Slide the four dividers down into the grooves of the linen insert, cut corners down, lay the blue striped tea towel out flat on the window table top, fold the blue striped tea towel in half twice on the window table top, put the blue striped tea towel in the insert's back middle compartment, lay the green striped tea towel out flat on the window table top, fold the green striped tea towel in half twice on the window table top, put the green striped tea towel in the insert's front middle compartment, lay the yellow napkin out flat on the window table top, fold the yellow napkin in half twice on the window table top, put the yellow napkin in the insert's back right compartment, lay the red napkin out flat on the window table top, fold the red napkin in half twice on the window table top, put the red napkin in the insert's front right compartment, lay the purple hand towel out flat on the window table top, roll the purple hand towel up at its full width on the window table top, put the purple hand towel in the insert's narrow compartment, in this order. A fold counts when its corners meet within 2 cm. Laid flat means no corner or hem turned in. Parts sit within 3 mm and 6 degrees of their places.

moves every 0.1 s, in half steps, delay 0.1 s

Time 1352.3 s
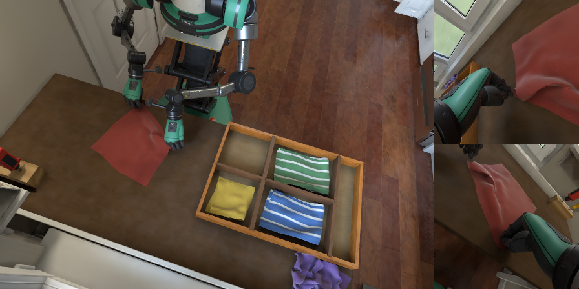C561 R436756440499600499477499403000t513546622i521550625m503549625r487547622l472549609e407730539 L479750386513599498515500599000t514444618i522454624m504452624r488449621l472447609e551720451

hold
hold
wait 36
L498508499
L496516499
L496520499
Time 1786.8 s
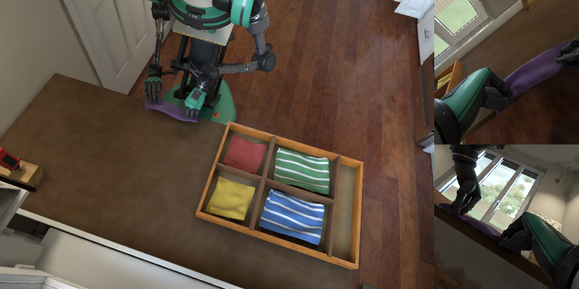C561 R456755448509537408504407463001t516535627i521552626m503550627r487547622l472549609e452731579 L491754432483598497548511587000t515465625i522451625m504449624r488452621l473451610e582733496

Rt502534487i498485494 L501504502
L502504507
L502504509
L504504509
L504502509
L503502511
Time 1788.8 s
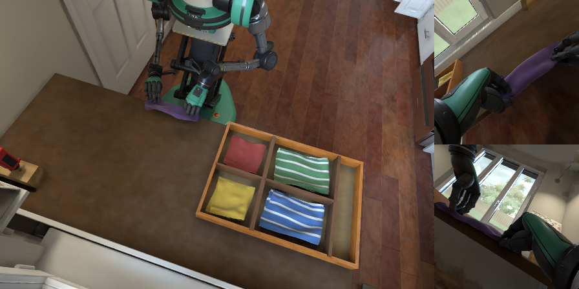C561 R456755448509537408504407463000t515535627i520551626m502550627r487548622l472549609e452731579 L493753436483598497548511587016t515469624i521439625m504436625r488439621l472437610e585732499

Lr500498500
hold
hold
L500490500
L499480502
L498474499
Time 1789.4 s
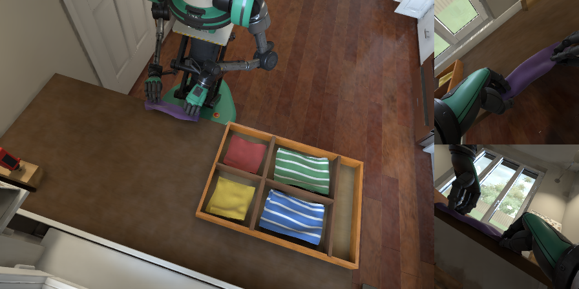C561 R456755448509537408504407463000t515535627i520551626m502550627r487548622l472549609e452731579 L493752436483598497548511587020t515471624i521435625m504435625r488435622l472433610e585732499

L498474499
hold
L498494499
hold
hold
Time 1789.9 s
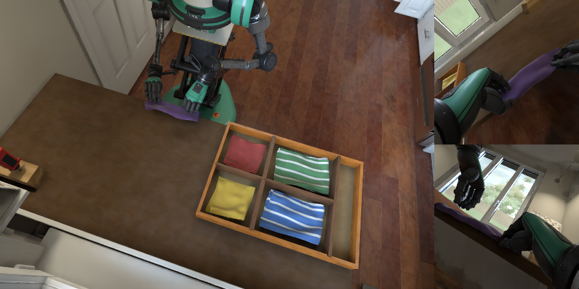C561 R456755448509537408504407463000t515535627i520551626m502550627r487548622l472549609e452731579 L493748436482598497548511587020t515471624i521436625m504435625r488435622l472433610e583732497

L501500498497502503500t500504500i500496500m500497500r500496500l500496500
L500498500494502507500t500509500i500491500m500491500r500491500l500491500
L502498501491502510500t500514500i500486500m500486500r500486500l500487500
L501498502490502514500t500514500i500486500m500486500r500486500l500487500
L501500502487502517500
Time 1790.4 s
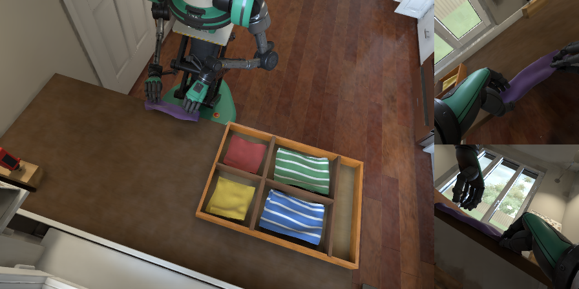C561 R456755448509537408504407463000t515535627i520551626m502550627r487548622l472549609e452731579 L493747436479597494548516586038t515479624i521426625m504426625r488426622l472424610e586732499

L501500502484502520500i500496500r500496500
L502498501483502522500
L501496502483504522500
L501498502484504520500
L503500503484502520500
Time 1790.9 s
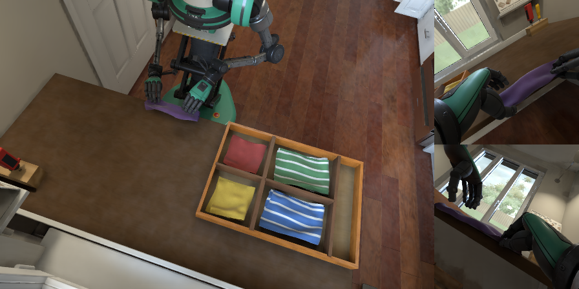C561 R456755448509537408504407463000t515535627i520551626m502550627r487548622l472549609e452731579 L492746436462590482545536581056t515488624i521418625m504418625r488417622l472416610e593728509

L505504505481502517500
L504508509478502512500
L503512511476500510500
L503512511474500509500
L503512511474500509500
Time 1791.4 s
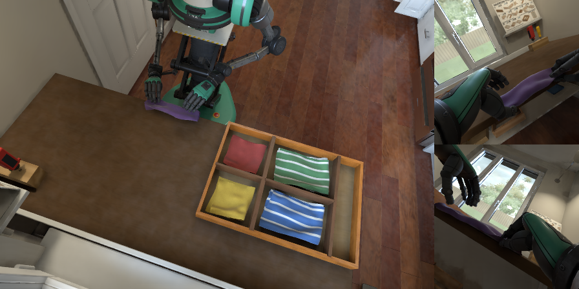C561 R456755448509537408504407463000t515535627i520551626m502550627r487548622l472549609e452731579 L493747438449580467541556572056t515489624i521418625m504417625r488417622l472416610e595726521

L504514509475500507500
L502516509475498507500
L502514509474500509500
L502516507474500509500
L501518504475500507500
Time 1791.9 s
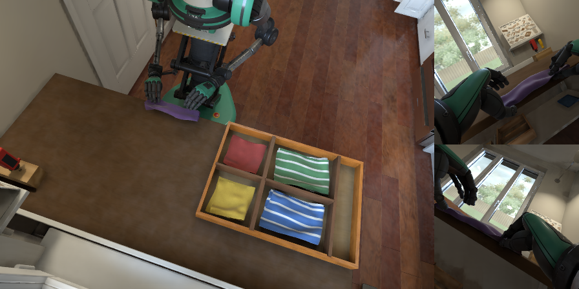C561 R456755448509537408504407463000t515535627i520551626m502550627r487548622l472549609e452731579 L494750440444566450536574557056t515489624i521418625m504417625r488417622l472416610e587725537

L501520504477500508500
L501520504477500508500
L501522502474500509500
L498522501474500509500
L496520493479500507500
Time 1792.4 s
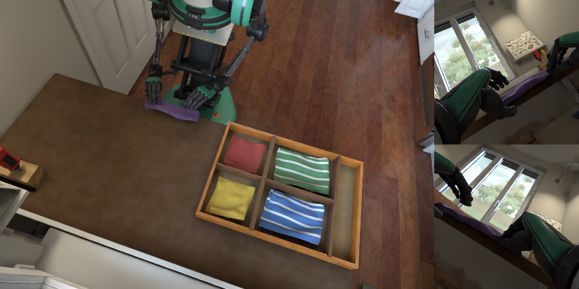C561 R456755448509537408504407463000t515535627i520551626m502550627r487548622l472549609e452731579 L494755441439546436529589536056t515489624i521418625m504417625r488417622l472416610e574727545

L495514482484500506500e482518474
L494506471489500503500e498518464
L491498466e509516461
L493488475
L495482488
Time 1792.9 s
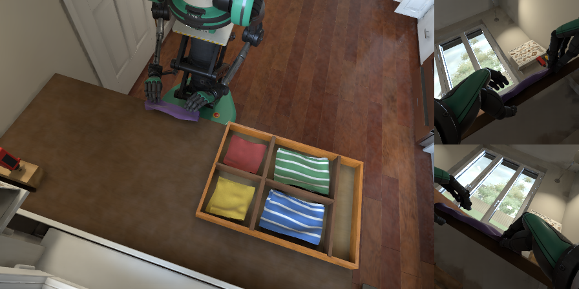C561 R456755448509537408504407463000t515535627i520551626m502550627r487548622l472549609e452731579 L492756436438537431526593526056t515489624i521418625m504417625r488417622l472416610e572731538

L499480496
L501484498
L500492500
hold
hold
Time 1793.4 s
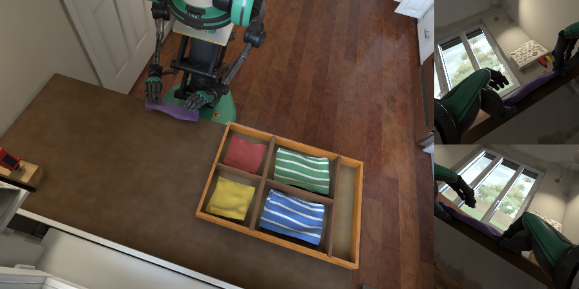C561 R456755448509537408504407463000t515535627i520551626m502550627r487548622l472549609e452731579 L492752435438537431526593527056t515489624i521418625m504417625r488417622l472416610e574731537

hold
L502504501t500493500i500505500m500505500r500505500l500503499
L503506503
L503510505i500505500m500505500r500505500l500504500
L501510504501500502500t500496500i500505500m500505500r500505500l500506500
Li500505500m500505500r500505500l500506500
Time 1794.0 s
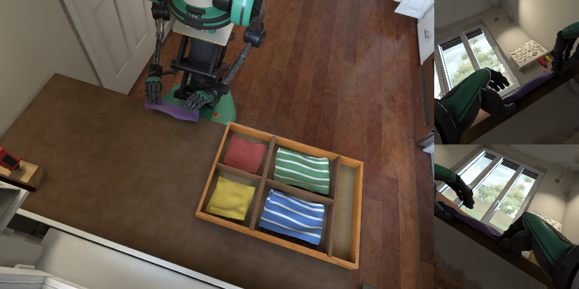C561 R456755448509537408504407463000t515535627i520551626m502550627r487548622l472549609e452731579 L492753435438537431526593527045t515482624i521422625m504422625r488422622l472419609e574731538

Lt500497500i500505500m500505500r500505500l500505500
Lt500497500i500505500m500505500r500505500l500506500
Lt500497500i500505500m500505500r500505500l500505500
Lt500497500i500505500m500505500r500505500l500505500
L500500500t500497500i500505500m500505500r500505500l500505500
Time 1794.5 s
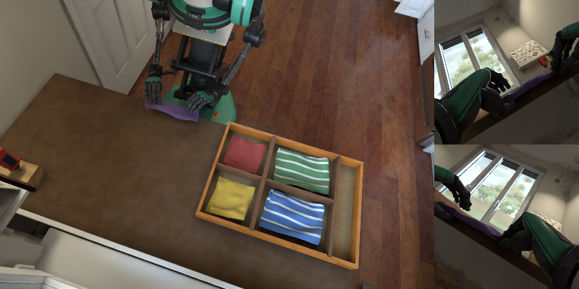C561 R456755448509537408504407463000t515535627i520551626m502550627r487548622l472549609e452731579 L492754436437537431525593527032t515478624i521431625m504431625r488430622l472429609e573731538

Lt500496500i500505500m500505500r500505500l501505500
Li500505500m500505500r500506500l501505500
Lt500496500i500505500m500505500r500506500l500505500
Lt500496500i500505500m500505500r500506500l500505500
Lt500496500i500505500m500505500r500506500l500505500
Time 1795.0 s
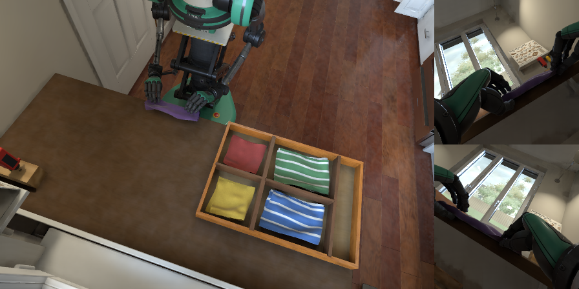C561 R456755448509537408504407463000t515535627i520551626m502550627r487548622l472549609e452731579 L492754436437537431525593527020t515473624i521439625m504439625r488439622l473437609e573731538

Lt500496500i500505500m500505500r500506500l500505500
Lt500496500i500506500m500505500r500506500l500505500
Lt500495500i500506500m500505500r500506500l500505500
Lt499495500i500506499m500505500r500506500l500505500
Lt499495500i500507499m500505500l500505500
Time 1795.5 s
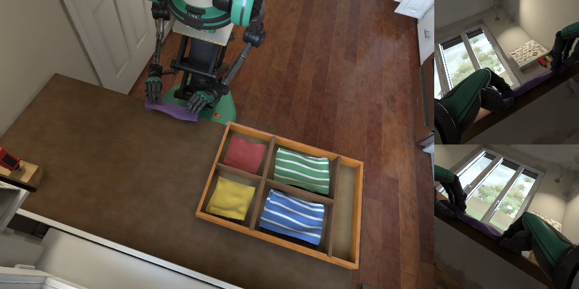C561 R456755448509537408504407463000t515535627i520551626m502550627r487548622l472549609e452731579 L492754436437537431525593527006t516467624i521446626m504446625r487448622l472445609e573731538

Lt500494500m500505500r500503499l500505500
Lt500492500m500504500
Lt500495499i499501500m500502499
Lt501485495i499507497m501505497l501500500
Lt502477491i498512495m501508496
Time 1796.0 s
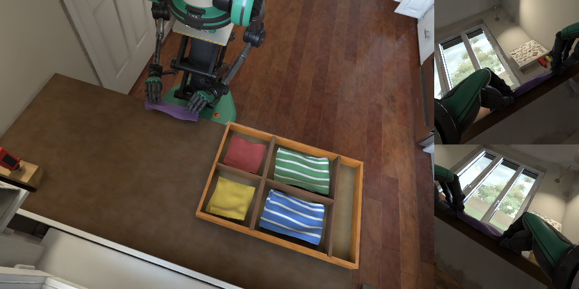C561 R456755448509537408504407463000t515535627i520551626m502550627r487548622l472549609e452731579 L492754436437537431525593527001t515466626i521449626m504450627r487453621l472451609e574731538

Lt502472489i498514494m501509496
hold
hold
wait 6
L499500498
R498496493502500501500 L499498498502500499500
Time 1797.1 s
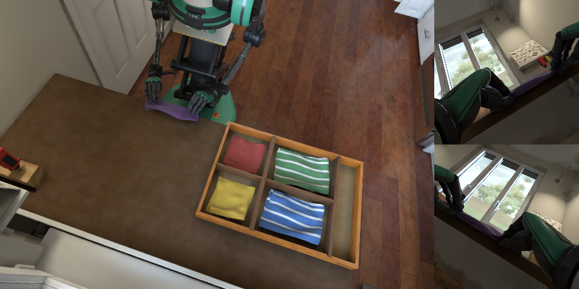C561 R456755448509537408504407463000t515535627i520551626m502550627r487548622l472549609e452731579 L492754436437537432525593527000t515465625i517450625m504451626r487453621l473451609e574731538

R498492493505500497500 L499496498505498497500
R498488493509500496500 L498492499510500494500
R498486493512500495500 L498488499514500496500
R498484493514500496500 L498488499516500494500
R498484493516500494500 L498488499519500493500t502480493i503511496m501506497
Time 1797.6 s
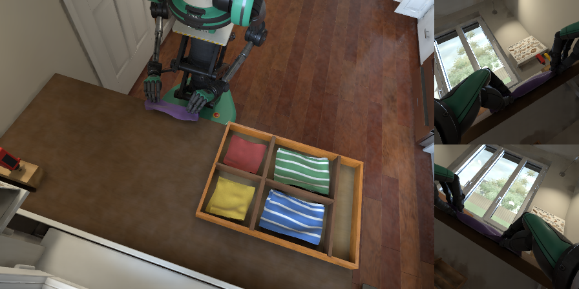C561 R456754447510545411501411455000t515535627i520551626m502549627r487548622l472549609e450730580 L492753436439544434528590535000t515465625i517450625m504451626r487453621l473451609e576730539

R497484495519500493500 L499486498519500493500t501485495i504508497m500505497
R497486495519500493500t502527491i500489496m502493496 L500484494521498493500
R497486495518500495500t501521494i501492497m502494497 L498484493519500493500i500508497
R498486493520500495500 L496486493519500493500
R498486491521500493500 L496486491520500495500m501505498
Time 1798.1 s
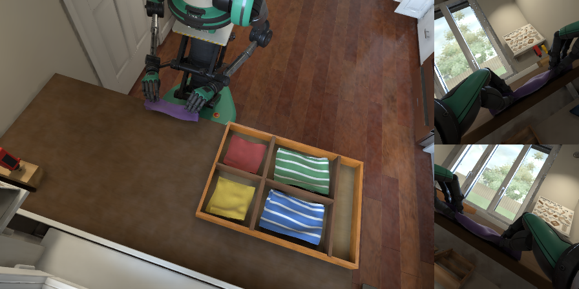C561 R455750446513559421496420440001t516535627i522551626m503550627r487548622l472549609e442729581 L491750435443560444534579551000t516465625i521449626m503451626r487453621l473451609e583729535

R498486491519500493500t500522494 L498486491520500495500
R498488493519500493500 L496486491519500493500
R498486491521500493500 L496488491519500493500
R496486491521500493500t500523494 L496486491521500493500
R496486491520500495500 L496486491521500493500
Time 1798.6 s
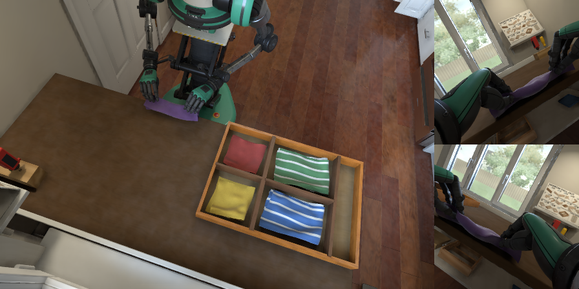C561 R455748444517570431492431428001t516535627i522550626m503550627r487548622l472549609e434729579 L491747433446571455537568563000t516465625i521450626m503451626r487453621l473451609e587729528

R496488491518500495500 L496486491519500493500t500484495i499509497
R496488491519500493500 L496488491518500495500t500485495i499508497
R497486489521500493500 L497488489519500493500
R495484488521500493500 L497486489521500493500
R496484486518500495500 L497484489521500493500
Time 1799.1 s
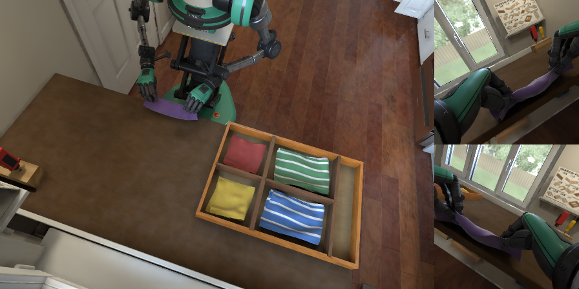C561 R454745442522581446488447416001t516535627i522551626m503550627r487548622l472549609e422729569 L490744430451582470541552575000t516466626i521451625m503452626r487453621l473451609e591730514

R496486486518500495500 L498486487521500493500
R496486486521500493500 L496484486518500495500
R496486486521500493500 L496484484518500495500
R496486486519498493500e470496452 L496484484519500493500
R494486486519498493500 L496486484521500493500
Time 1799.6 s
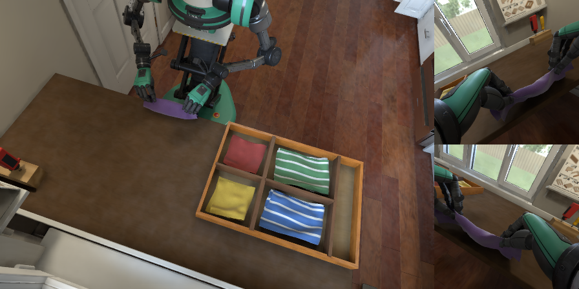C561 R453742439526587459485462409001t515535627i522550626m503550627r487548622l472549609e417730561 L489741428455588483543538582000t516466626i521451625m503451626r487453621l473451609e589730504

R493486488521500493500 L496486486521500493500
R495486488520500495500 L496486486519500493500
R497486489516500494500 L495488488516500494500
R497488489514500496500 L494490490514500496500
R496492491511500497500 L498492493511500497500
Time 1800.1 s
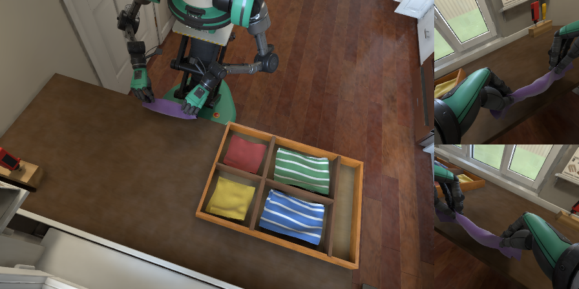C561 R452739436531591474484478404000t515535627i522550626m503550627r487548622l472549609e413729549 L488738425460592498545522587000t516466626i521451625m503451626r487453621l473451609e585731493

R499492496507500498500 L500494494507500498500
R501496498
R500498500
hold
hold
hold
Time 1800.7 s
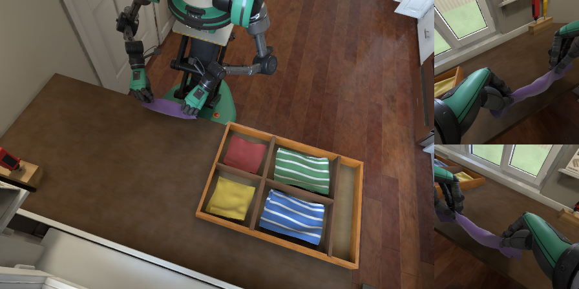C561 R452738436532592478484482403000t515535627i522550626m503550627r487548622l472549609e412729545 L488737424461592502545517588000t516466626i521451625m503451626r487453621l473451609e583731489

R500498500 L500498500
R500488500e502490501 L499488502e500488500
R500470500e506474502 L499470502e499472502
R500452500e508458502 L499452502e498456506
R499446502e508452502 L501444502e496450505
R499446502e508450502 L501446502500500500500e496450505
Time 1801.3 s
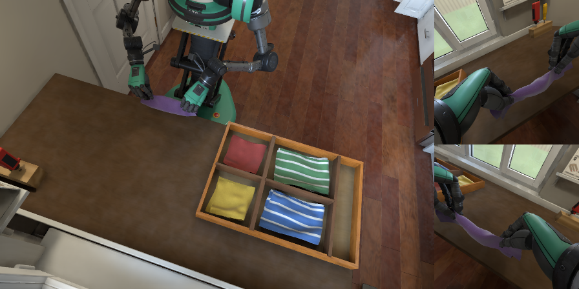C561 R452731435532592477484482403000t515535627i522550626m503550627r487548622l472549609e413724545 L488730424461592501545518588000t516466626i521451625m503451626r487453621l473451609e582726489

R500452500e507452504 L500452500e498452506
R501456498e505452504 L499456498e498452506
R500458500e505452504 L501458498e498452506
R500460500e507454506 L500460500e498454508
R499470502e508456509 L499470502e499456510
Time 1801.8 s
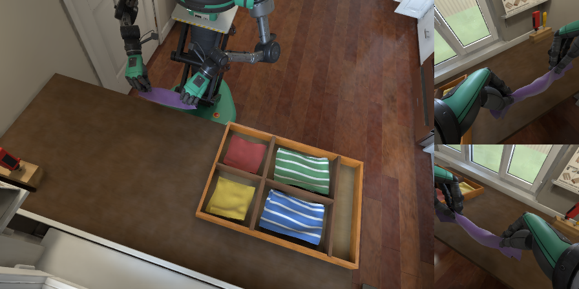C561 R452718435532592477484482403000t515535627i522550626m503550627r487548622l472549609e415712545 L488718424461592501545518588000t516466626i521451625m503451626r487453621l473451609e581713490

Re508468509 Le499466510
R500498500
hold
hold
L501496498500500500500
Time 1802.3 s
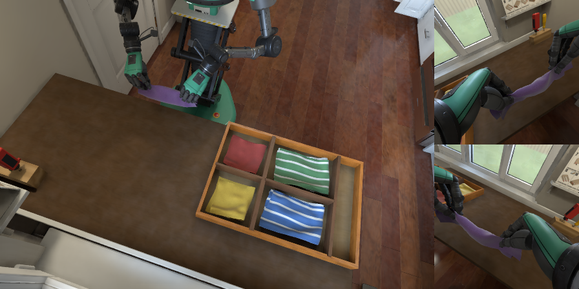C561 R452716436532592478484482403000t515535627i522550626m503550627r487548622l472549609e416705547 L488715424461592502545517588000t516466626i521451625m503451626r487453621l473451609e581706492

hold
hold
B500501500
B500503500
B499506499
